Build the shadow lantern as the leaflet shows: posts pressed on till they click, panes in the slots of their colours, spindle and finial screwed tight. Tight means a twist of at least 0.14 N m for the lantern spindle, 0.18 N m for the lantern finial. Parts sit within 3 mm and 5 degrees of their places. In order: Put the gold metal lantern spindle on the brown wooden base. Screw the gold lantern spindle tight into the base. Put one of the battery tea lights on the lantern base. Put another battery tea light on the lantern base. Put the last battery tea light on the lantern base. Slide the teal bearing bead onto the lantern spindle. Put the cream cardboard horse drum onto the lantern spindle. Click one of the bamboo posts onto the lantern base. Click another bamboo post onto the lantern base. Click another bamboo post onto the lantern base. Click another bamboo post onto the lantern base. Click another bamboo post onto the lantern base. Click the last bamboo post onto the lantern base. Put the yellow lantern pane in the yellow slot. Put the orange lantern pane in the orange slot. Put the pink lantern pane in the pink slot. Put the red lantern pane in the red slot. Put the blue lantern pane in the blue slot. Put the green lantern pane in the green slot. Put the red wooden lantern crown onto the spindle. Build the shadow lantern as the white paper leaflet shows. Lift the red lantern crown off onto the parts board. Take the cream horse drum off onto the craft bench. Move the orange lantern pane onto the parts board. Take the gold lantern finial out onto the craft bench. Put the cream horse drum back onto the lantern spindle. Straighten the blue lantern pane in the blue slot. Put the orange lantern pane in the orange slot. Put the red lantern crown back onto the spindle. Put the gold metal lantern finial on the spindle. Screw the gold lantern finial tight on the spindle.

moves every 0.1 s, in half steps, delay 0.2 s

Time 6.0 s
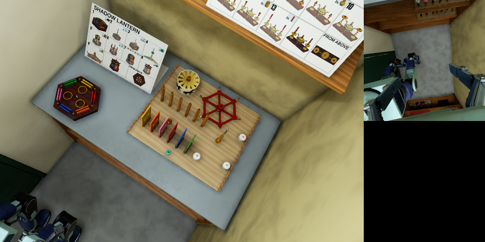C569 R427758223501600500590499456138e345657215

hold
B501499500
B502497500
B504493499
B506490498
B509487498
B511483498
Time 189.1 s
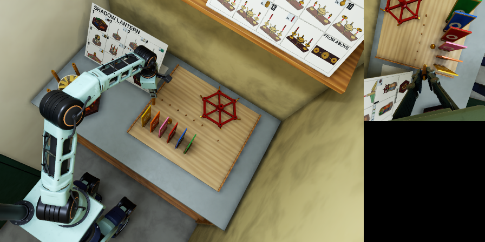C569 R497777383514599500496500400015e436679316

R374494497500500500500
R373494493
R375494489
R373494487
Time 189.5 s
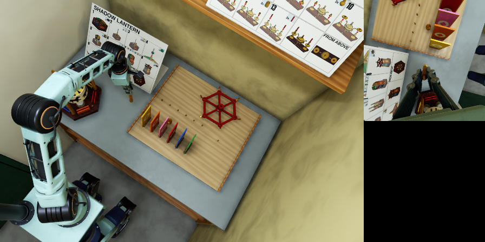C569 R469776383515599500496501400015e423673309

R375494486
R376498485
R400510488
R430524492
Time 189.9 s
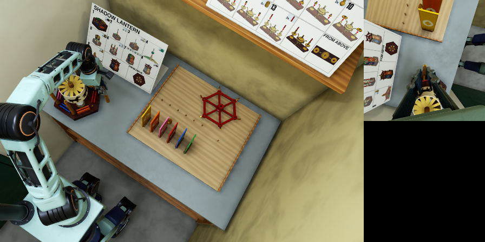C569 R441775380515599500496501400015e414669301

R465536496
R489540499
R500526500
hold
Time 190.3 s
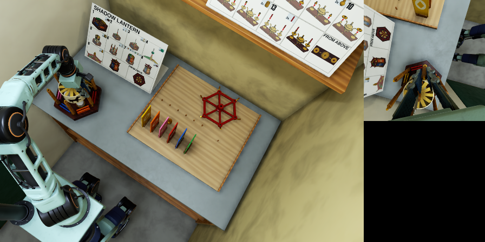C569 R428781378515599499496500400015e410671302

hold
hold
hold
hold
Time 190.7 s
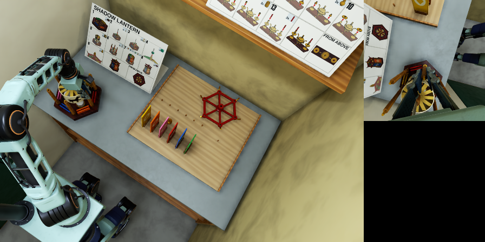C569 R428783379514599500496500400015e410671303

hold
R500502500
R501506502498500501500
R501510502
R500510500
R499508498
R500508500
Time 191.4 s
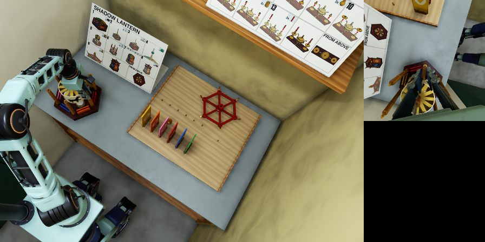C569 R429785379514599499496499400015e410672304

R500510500
R500510500
R500510500
R500510500
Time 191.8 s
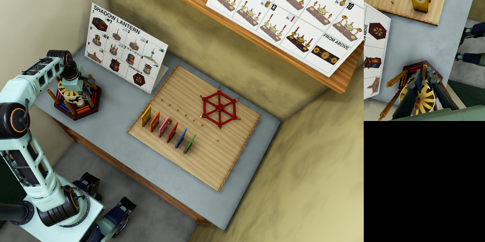C569 R428787379514599499496499400015e410672305

R500510500
R500508500
R500506500
hold
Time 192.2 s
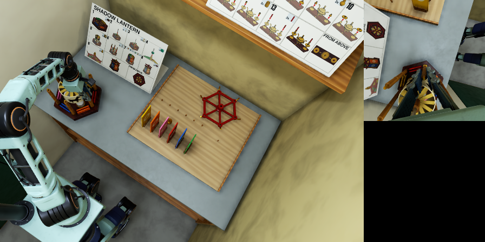C569 R429789379514599499496500400015e410673306

hold
R500500500
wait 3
R500500500500500500516
hold
hold
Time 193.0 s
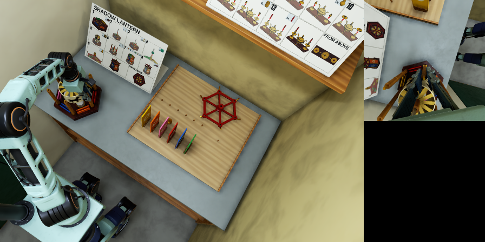C569 R429789379514599499496500400018e410673305

hold
hold
hold
R498474501
R501444502
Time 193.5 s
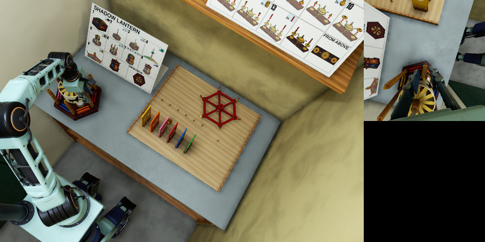C569 R429789379514599499496500400031e410673305

R509420498498496501500
R522414495498490501488
R555444487500474503500
R590482479500460506500
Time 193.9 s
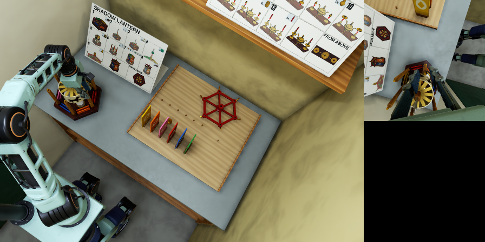C569 R431773378513599499500499400031e413668299

R613508472498450507500
R620516471498446507500
R621518470498446507500
R617518471495446507500
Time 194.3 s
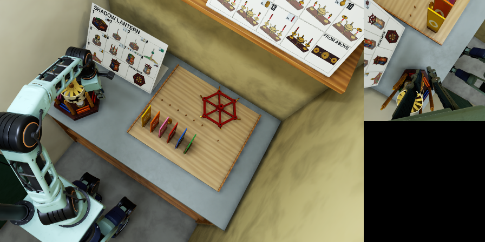C569 R454772373508600503535500406019e425665295

R617516471497446505500
R616516472497448505500
R611516473495448504500
R604518477495452504500
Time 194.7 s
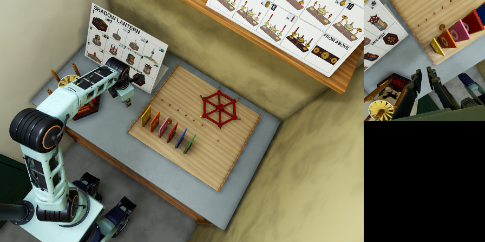C569 R480776366502600502569500428019e437667298

R569524483497468503500
R532528491500484500500
R509520498
hold
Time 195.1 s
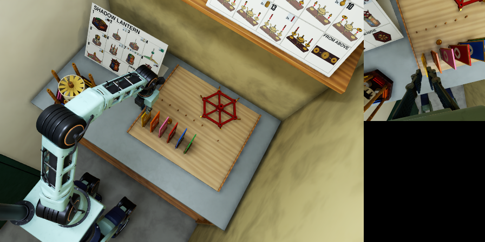C569 R496781363499600500585500448019e447671303

hold
hold
hold
hold
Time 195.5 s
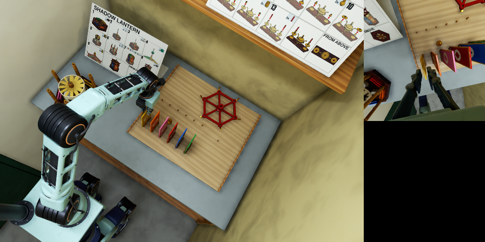C569 R496782362500600500586500448019e447671303

hold
R500520503500502500500
R500540506500504500500
R500550506
R498542501e500514521
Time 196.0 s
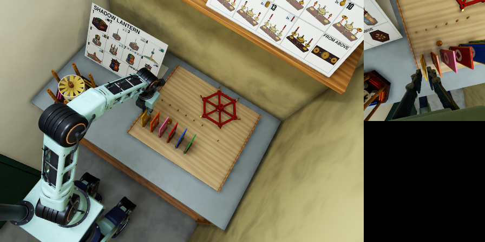C569 R496786363500600500585500447019e448672305

R499524498
R500508500
hold
R500500500500500500481
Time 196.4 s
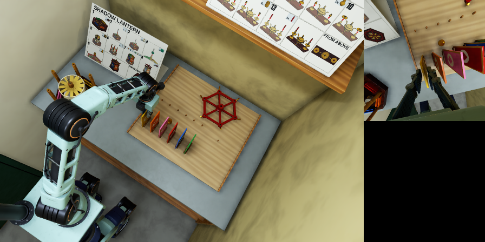C569 R496792363500600500585500447019e448674308

hold
hold
hold
hold
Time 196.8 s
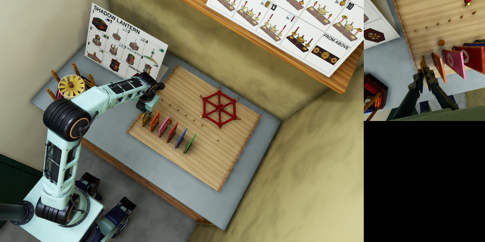C569 R496792363500600500585500447005e448674308

hold
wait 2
R500464500
R497428503500498500500
R488402508500492500500
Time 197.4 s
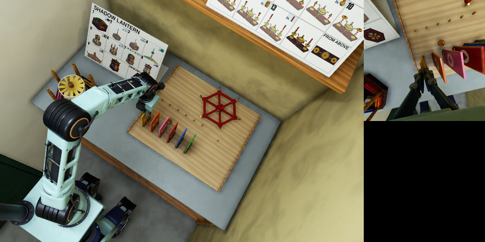C569 R496790363500600500585500447004e447673307

R478398514499486498500
R460400527500476500500
R441414535498466501500
R424434547498456501500
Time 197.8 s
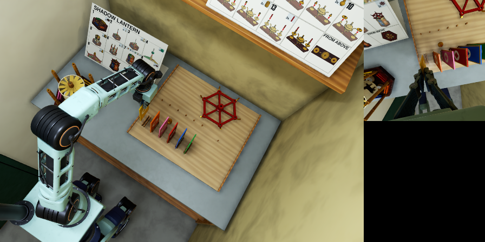C569 R491768366501600501590500456004e443668299

R411450556498448501500
R399456563500440500500
R391460567500436500500
R390462565501436502500
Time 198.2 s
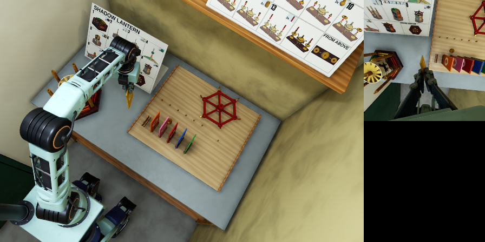C569 R472755378501600500600499494004e438667299

R392462564500436503500
R393462566500434503500
R390462568501434502500
R387460568501434502500
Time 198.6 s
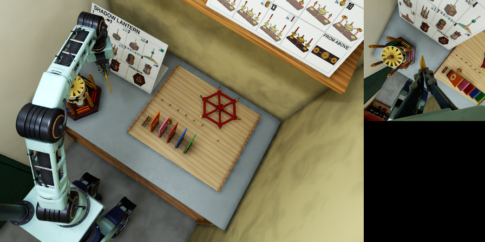C569 R447746392500600500590500543004e433671306

R391464567501436502500
R411482556501448502500
R434504540500462500500
R464524523501478502500
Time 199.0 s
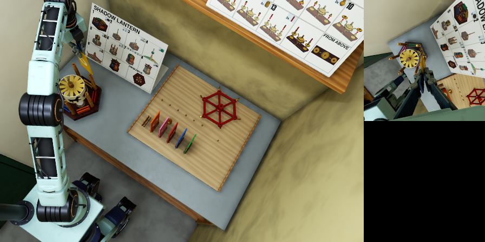C569 R424739406501600500562500579004e428681319

R491538508
R502526499
hold
hold
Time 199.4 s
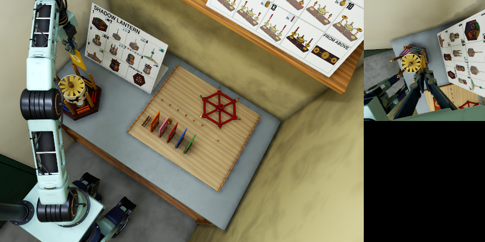C569 R419744409500600500553500585004e426683321

hold
hold
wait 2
R502522499499500498500
R502550499e492498497
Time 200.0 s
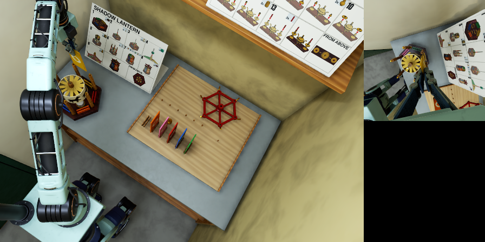C569 R419744409500600500554500584004e426683321

R502580499
R500602500502500499500
R503612500
R500608500
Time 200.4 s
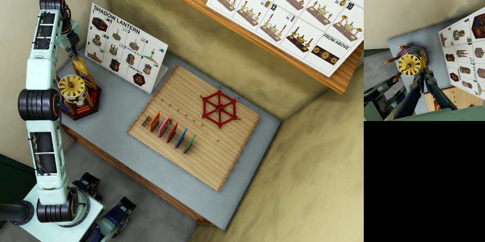C569 R420761409501600500554500584004e425684322

R499584498
R500560497
R502532499
R500510500
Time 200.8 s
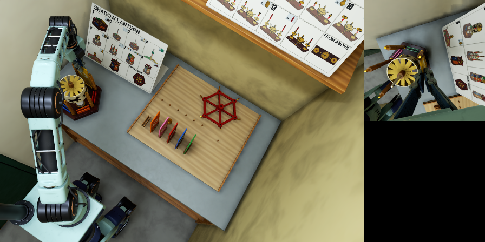C569 R420780408501600500554499584004e425686324

hold
hold
hold
hold
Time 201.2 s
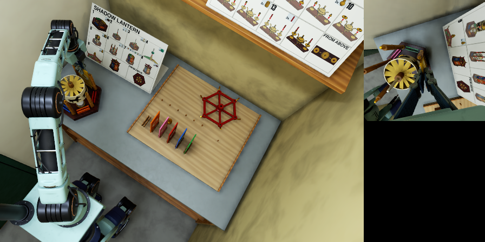C569 R420782408501600500554499584004e425687324

hold
R498502501500502500500
R498506504
R498510504
R498510501
R500510500
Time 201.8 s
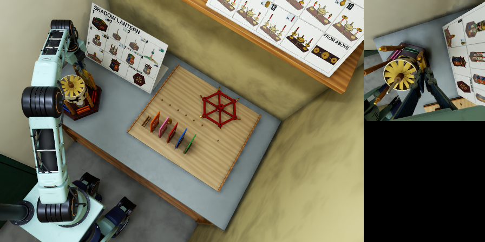C569 R419783409501600500554499584004e425687325

R500510500
R500512500
R500510500
R500508500
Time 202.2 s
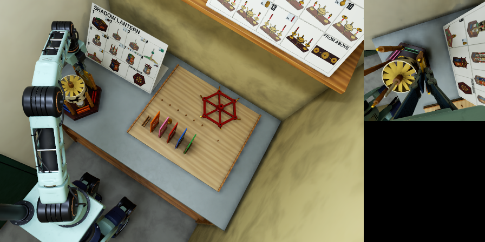C569 R419785409501600500554499584004e425688326

R500508500
R500510500
R500510500
R500506500
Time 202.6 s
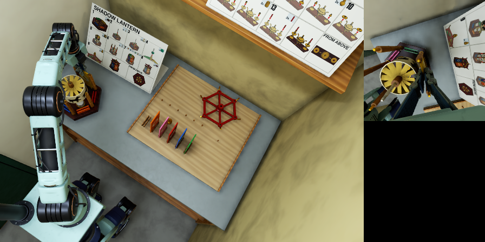C569 R419787409501600500554499584004e425689326

R500506500
hold
hold
R500500500
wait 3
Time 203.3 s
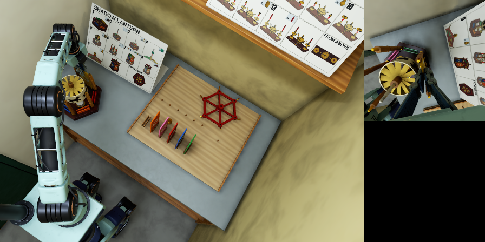C569 R419787409501600500554499584004e425689326

R500502500500500500514
R500502500500500500503
R500500500500500500508
hold
hold
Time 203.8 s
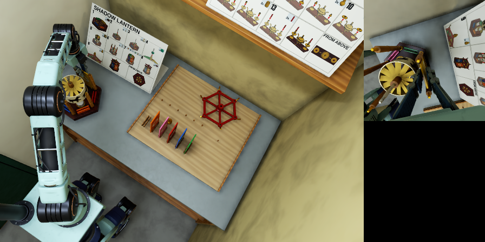C569 R419788409501600500554499584008e425689326

hold
hold
hold
hold
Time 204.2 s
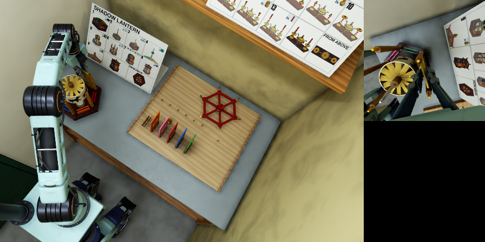C569 R419788409501600500554499584014e425689326

R500470500
R502440499
R510418494500506500500
R522414486500512500505
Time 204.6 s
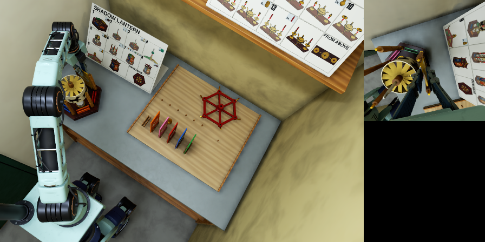C569 R420781409501600501554499584014e425687324

R542432475500522500500
R562460462498532501500
R588490449498542501500
R603510438500552500500
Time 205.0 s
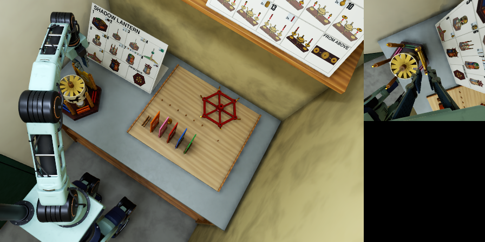C569 R429766403501600501567499574019e429679317

R609520433499556498500
R609522433497556500500
R607524434498556501500
R607524434500554500500
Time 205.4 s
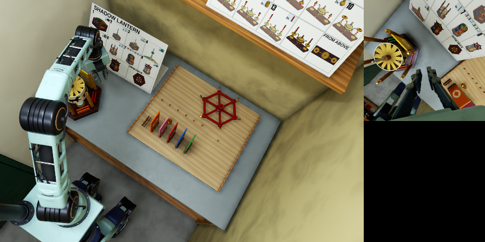C569 R452770389501600500591499540019e435672308

R606522436499554498500
R607522434499554498500
R608524436500554500500e522498492
R609524433500556500500
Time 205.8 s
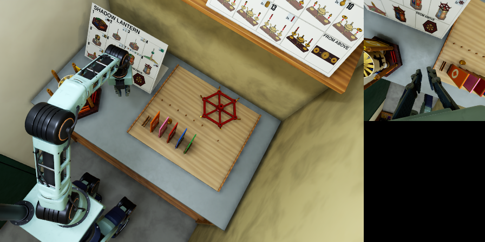C569 R476775375500600500600500499019e441670303

R606524436499554498500
R600520441499550498500
R580516452499540498500
R551512470500526500500
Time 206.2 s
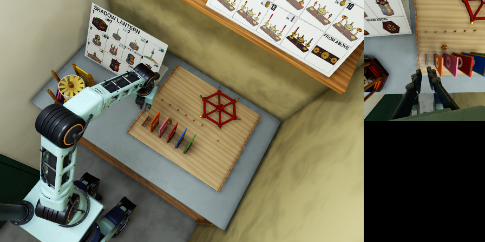C569 R500780361500600500591500459019e448671302

R525506484499514498500
hold
hold
hold
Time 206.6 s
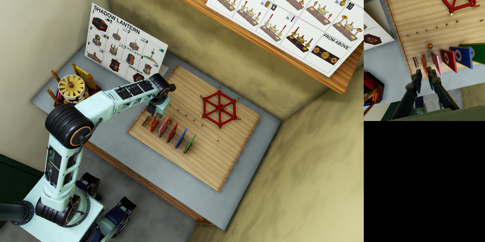C569 R507782357500600500585500448019e451672303

hold
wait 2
R503520500501502502500
R503540500
R502548499
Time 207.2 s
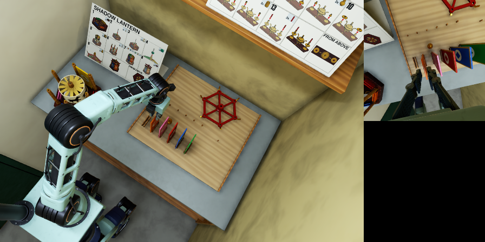C569 R507782357500600500585500448019e451672303

R500544500502500499500
R500526500
hold
hold
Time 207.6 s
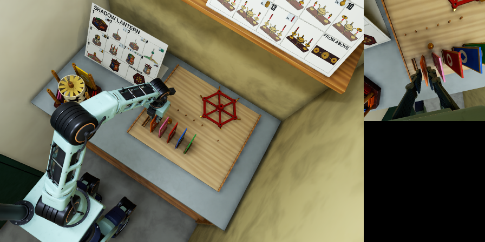C569 R507792357500600500585500447019e453675306

R500500500500500500481
hold
hold
hold
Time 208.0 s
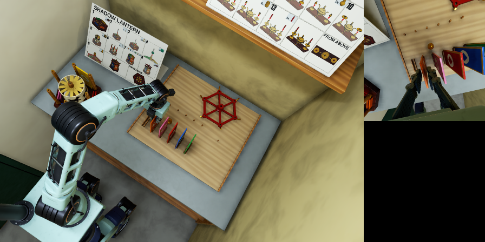C569 R507792357500600501585500447012e453675306

hold
hold
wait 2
R498468501
R490438503500502500500
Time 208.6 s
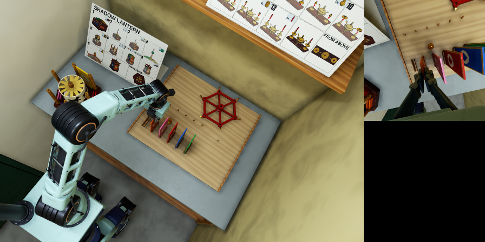C569 R507792357500600501585500447004e453675306

R452426509500508500500
R414432516500516500500
R391438520497518500500
R385442520497520500500
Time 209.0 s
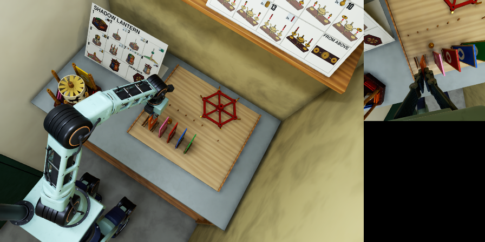C569 R500780358500600501582501443004e445668299

R389446521498520501500
R388446523498520501500
R385444522498520501500
R380444523498520501500
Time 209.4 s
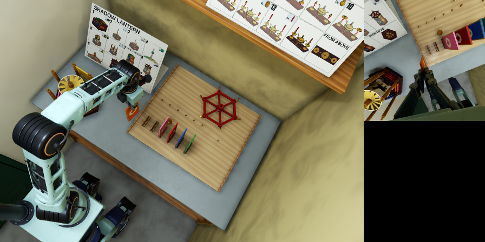C569 R475767363501600501573500432004e434663291

R383444524498520501500
R385446522500520500500
R388446523500520500500
R388446523500520503500
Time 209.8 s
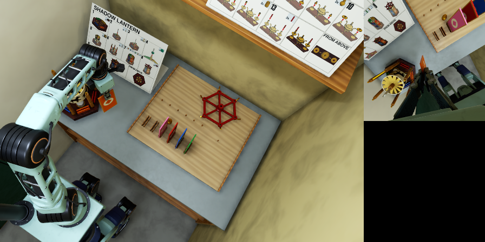C569 R449754368501600500561499421004e427660285

R392448521500518503500
R402458518500516500500
R434490512500512500500
R473520505
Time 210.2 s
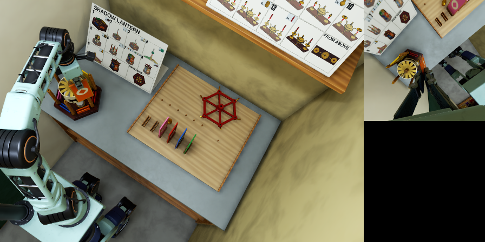C569 R424742372501600500549500413004e423661285

R497520503
R500506500
hold
R500500500
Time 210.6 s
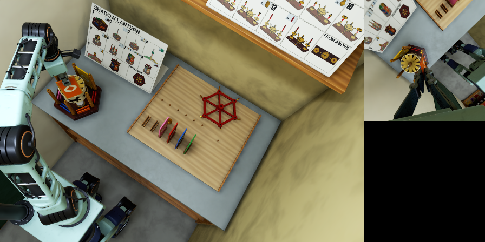C569 R418744373501600500546500411004e422661286

hold
hold
hold
R502524499
R503552500500500503500e492504507
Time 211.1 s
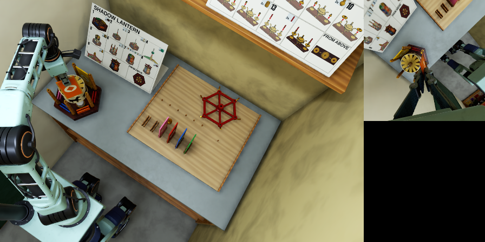C569 R418744373501600500546500411004e422661286

R501580502
R500600500
R500610500
R502610499
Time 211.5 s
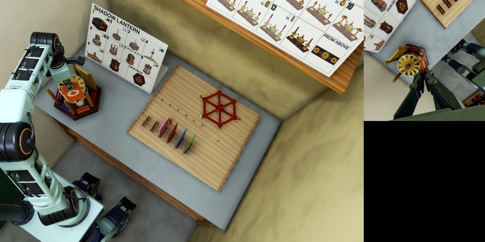C569 R418761373499600499546500411004e420663290

R502588499
R500562500503500500500
R500530500
hold
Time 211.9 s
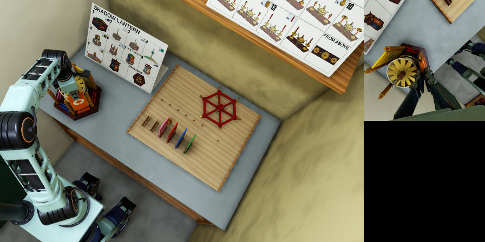C569 R418780373499600500546500411004e418666297

hold
hold
R500500500
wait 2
R499502498
R497506500
R496510501502500499500
